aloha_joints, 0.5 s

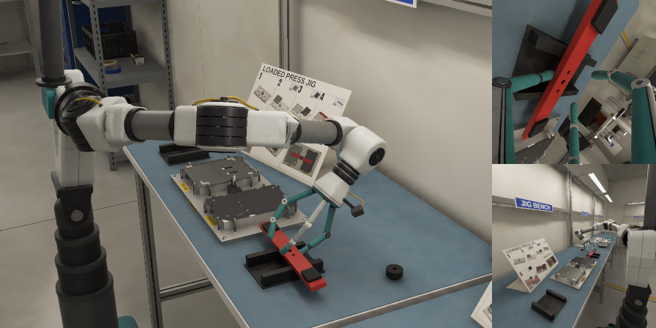R joints 116 59 -128 83 119 -114 -158, 407 -500 910, -70 3 -71, -71 3 70, 71, tips 0 -43 200, 36 21 200, -35 21 199. Torso joints 291. Base. Camera -158 -1678 1693, 34 85 -40, 92 -39 -3
[2.027, 1.026, -2.236, 1.447, 2.081, -1.989, -2.763, 0.41, 0.000, -0.043, 0.200, 0.036, 0.021, 0.200, -0.035, 0.021, 0.199, 0.291, 0.000, 0.000, 0.000]

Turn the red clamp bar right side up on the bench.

[2.079, 1.036, -2.267, 1.476, 2.090, -1.983, -2.754, 0.39, 0.000, -0.040, 0.200, 0.036, 0.021, 0.200, -0.035, 0.021, 0.199, 0.290, 0.000, 0.000, 0.000]
